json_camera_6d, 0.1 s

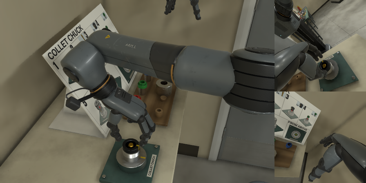R 164 -282 964, 1 81 59, -83 -32 46, 96, tips 17 -13 122, 29 106 124, 6 107 125, -18 107 121. L -18 115 669, 1 81 58, -99 -7 12, 44, tips 17 -18 123, 26 -78 125, 6 -78 125, -13 -40 66. Camera 588, -1 -81 -59
{"right": {"position": [0.164, -0.282, 0.964], "rotation": [-0.558, 0.490, -0.669, -0.830, -0.323, 0.455], "gripper": 0.096, "thumb": [0.017, -0.013, 0.122], "index": [0.029, 0.106, 0.124], "middle": [0.006, 0.107, 0.125], "ring": [-0.018, 0.107, 0.121]}, "left": {"position": [-0.018, 0.115, 0.669], "rotation": [-0.139, 0.576, -0.806, -0.990, -0.074, 0.119], "gripper": 0.044, "thumb": [0.017, -0.018, 0.123], "index": [0.026, -0.078, 0.125], "middle": [0.006, -0.078, 0.125], "ring": [-0.013, -0.040, 0.066]}}

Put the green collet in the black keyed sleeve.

{"right": {"position": [0.164, -0.282, 0.964], "rotation": [-0.558, 0.490, -0.670, -0.830, -0.323, 0.455], "gripper": 0.096, "thumb": [0.017, -0.013, 0.122], "index": [0.029, 0.106, 0.124], "middle": [0.006, 0.107, 0.125], "ring": [-0.018, 0.107, 0.121]}, "left": {"position": [-0.015, 0.096, 0.668], "rotation": [-0.059, 0.581, -0.812, -0.998, -0.026, 0.054], "gripper": 0.045, "thumb": [0.017, -0.016, 0.123], "index": [0.026, -0.079, 0.125], "middle": [0.006, -0.078, 0.124], "ring": [-0.013, -0.040, 0.067]}}
